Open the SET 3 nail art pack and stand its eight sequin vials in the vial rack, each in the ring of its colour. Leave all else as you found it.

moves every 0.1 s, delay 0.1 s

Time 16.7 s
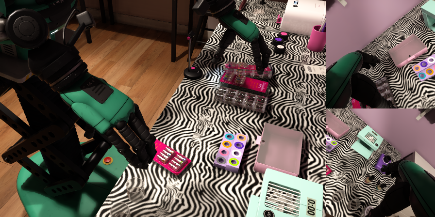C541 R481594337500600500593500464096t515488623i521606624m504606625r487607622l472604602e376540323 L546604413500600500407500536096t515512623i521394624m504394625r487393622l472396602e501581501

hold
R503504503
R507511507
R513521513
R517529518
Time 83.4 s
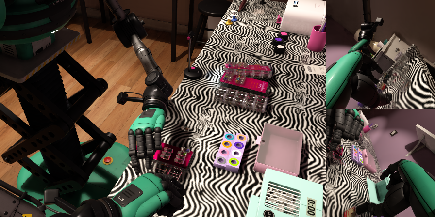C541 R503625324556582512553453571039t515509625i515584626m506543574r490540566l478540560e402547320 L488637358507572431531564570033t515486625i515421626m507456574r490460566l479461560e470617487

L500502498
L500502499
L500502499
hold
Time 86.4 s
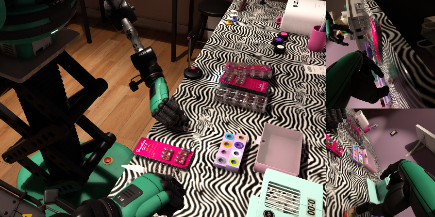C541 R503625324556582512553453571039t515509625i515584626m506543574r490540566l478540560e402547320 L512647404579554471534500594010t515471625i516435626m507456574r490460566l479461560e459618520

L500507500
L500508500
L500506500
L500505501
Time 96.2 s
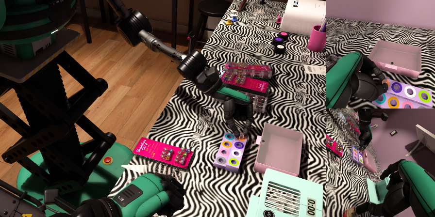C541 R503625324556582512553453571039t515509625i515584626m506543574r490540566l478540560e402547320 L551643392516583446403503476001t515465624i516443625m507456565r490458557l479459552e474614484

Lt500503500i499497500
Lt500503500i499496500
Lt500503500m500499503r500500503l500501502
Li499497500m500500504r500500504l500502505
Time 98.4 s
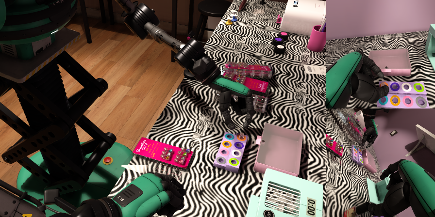C541 R503625324556582512553453571039t515509625i515584626m506543574r490540566l478540560e402547320 L548635391514587453401517502009t515470624i516436625m506456574r490460566l479461560e480611490

L487497497507515492500
L486498497507515493500
L486498497507515493500
L485499496507515492500
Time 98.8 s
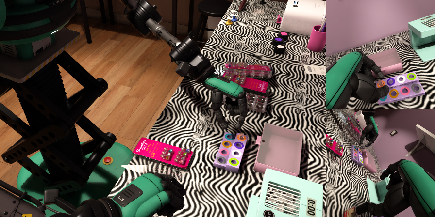C541 R503625324556582512553453571039t515509625i515584626m506543574r490540566l478540560e402547320 L543634390515590460407526525009t515470624i516436625m506456574r490460566l479461560e482609494

L484499495507515492500
L483499495507515493500
L482499495507515493500
L482500495507515492500
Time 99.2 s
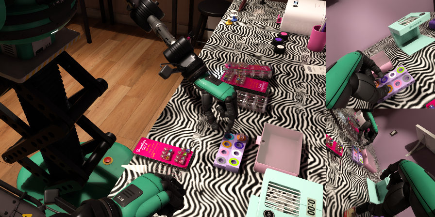C541 R503625324556582512553453571039t515509625i515584626m506543574r490540566l478540560e402547320 L536634388517593466418532548009t515470624i516436625m506456574r490460566l479461560e484607498

L482500495507515492500
L481501495507515493500
L481501495507515493500
L481501496507515492500
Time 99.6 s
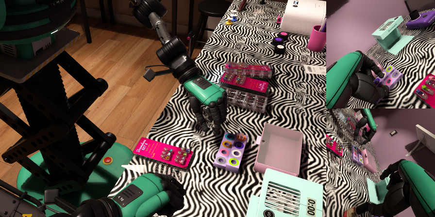C541 R503625324556582512553453571039t515509625i515584626m506543574r490540566l478540560e402547320 L528634386521594472435535568009t515470624i516436625m506456574r490460566l479461560e486605499

L481501496507515492500
L482501496507515493500
L483502496507515493500
L484502497507514493500e509489500
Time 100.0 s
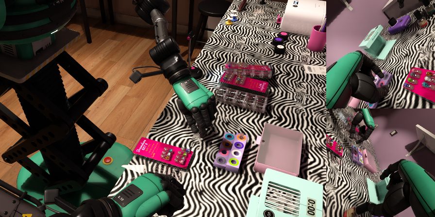C541 R503625324556582512553453571039t515509625i515584626m506543574r490540566l478540560e402547320 L520635384527594478458532585009t515470624i516436625m506456574r490460566l479461560e489601500

L484502497507514493500
L484502496507515492500
L484503496507515492500
L485504496507515493500
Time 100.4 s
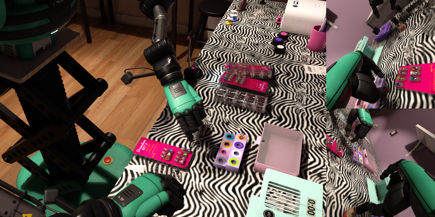C541 R503625324556582512553453571039t515509625i515584626m506543574r490540566l478540560e402547320 L514636382532593481478527594009t515470624i516436625m506456574r490460566l479461560e492598500

L487504496507515493500
L489503497507515493500
L491503498507515493500
L492504499507515492500
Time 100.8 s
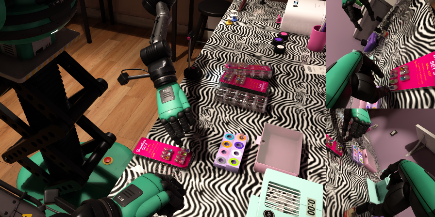C541 R503625324556582512553453571039t515509625i515584626m506543574r490540566l478540560e402547320 L509638381539591483504516599009t515470624i516436625m506456574r490460566l479461560e496593497

L494504499507515492500
L495505499507515493500
L497505499507513493500
L499506500506511494500e506487493
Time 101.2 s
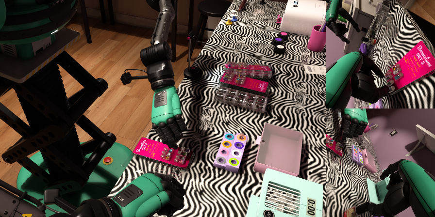C541 R503625324556582512553453571039t515509625i515584626m506543574r490540566l478540560e402547320 L507640380545588484524506597009t515470624i516436625m506456574r490460566l479461560e498589495

L499506500504508496500
L500506500
L499505500
L500503500
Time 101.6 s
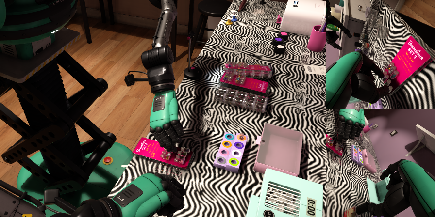C541 R503625324556582512553453571039t515509625i515584626m506543574r490540566l478540560e402547320 L507643380548586484533500594009t515470624i516436625m506456574r490460566l479461560e500585493

hold
hold
hold
L499503500
L499506500
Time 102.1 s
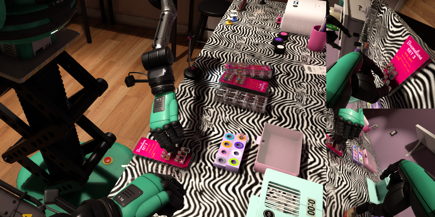C541 R503625324556582512553453571039t515509625i515584626m506543574r490540566l478540560e402547320 L507643380547586484533500594009t515470624i516436625m506456574r490460566l479461560e500586493

L500506501
L500504501
L500503501
L498502501
